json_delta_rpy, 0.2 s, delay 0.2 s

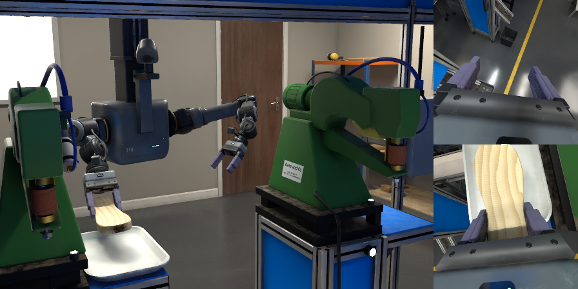R 639 -460 1108, 62 -15 -77, -24 -97 -1, 68. L 419 176 1105, 0 -73 -69, -100 0 0, 94. Base. Camera 1914 -1064 1559, -76 62 -18, 63 77 -1

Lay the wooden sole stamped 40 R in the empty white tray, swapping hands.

{"right": {"position": {"x": 33.3, "y": -9.9, "z": -18.1}, "grip": 0.62}}
